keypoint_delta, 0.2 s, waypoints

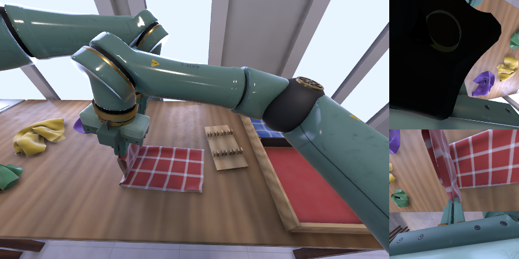R -186 262 211, -32 95 5, 94 32 -6, 3. L -171 238 350, -33 94 -3, -94 -32 8, 2. Base. Head 0 42. Camera 432, 0 67 74, 100 0 0

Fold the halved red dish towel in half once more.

R522512497508503499499499500 L524513498508503501499500502 B500500500 E501500
